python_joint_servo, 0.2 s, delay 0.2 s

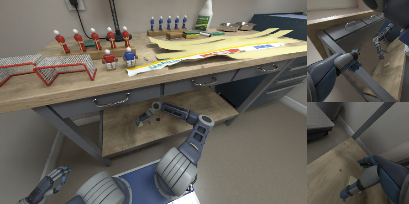R joints 65 107 89 117 -79 65 -39, 598 -90 351, -3 7 -100, 7 100 6, 81, tips 13 -11 103, 18 89 104, 3 90 106, -11 90 102. L joints 123 55 41 128 30 70 -149, 354 332 476, 51 -53 -67, -47 48 -74, 0, tips 42 -73 65, 18 -62 105, 3 -62 105, -10 -63 102. Torso joints 68. Head -18 45. Camera 138 -25 1061, 67 -22 -71, -31 -95 0
right.servo_j([1.137, 1.860, 1.558, 2.037, -1.385, 1.129, -0.680])
right.gripper.move(0.081)
right.move_thumb(0.013, -0.011, 0.103)
right.move_index(0.018, 0.089, 0.104)
right.move_middle(0.003, 0.090, 0.106)
right.move_ring(-0.011, 0.090, 0.102)
left.servo_j([2.141, 0.968, 0.722, 2.235, 0.518, 1.217, -2.609])
left.gripper.move(0.000)
left.move_thumb(0.042, -0.073, 0.065)
left.move_index(0.018, -0.062, 0.105)
left.move_middle(0.003, -0.062, 0.105)
left.move_ring(-0.010, -0.063, 0.102)
torso.move(0.068)
head.move(-0.313, 0.785)

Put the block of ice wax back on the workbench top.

right.servo_j([1.143, 1.880, 1.579, 2.037, -1.399, 1.165, -0.722])
left.move_thumb(0.043, -0.073, 0.065)
left.move_middle(0.003, -0.062, 0.106)
